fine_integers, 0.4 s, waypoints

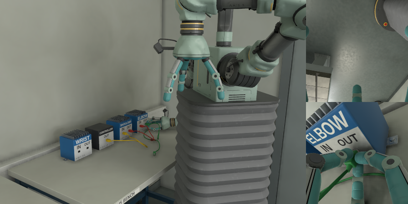R 203 -731 45, 94 -31 -11, -24 -38 -89, 7, tips 0 -15 146, 4 2 143, -12 9 147. L 298 413 484, 0 0 -100, 0 -100 0, 142, tips 0 82 147, 71 -41 147, -71 -41 147. Base. Camera 537 1131 627, -19 -96 -22, -98 19 1
20251,-73130,4512,-15200,13361,-16618,748,0,-1529,14599,442,250,14288,-1186,893,14663,29809,41260,48446,31406,11,-19,14210,0,8201,14657,7111,-4103,14652,-7110,-4103,14653,0,0,0

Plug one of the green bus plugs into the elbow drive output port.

19426,-71527,4588,-15454,13959,-16296,1405,0,-1829,14499,842,450,14288,-1486,893,14563,29898,41154,48460,31405,11,-11,14210,0,8201,14657,7111,-4103,14652,-7111,-4103,14652,14,-12,3
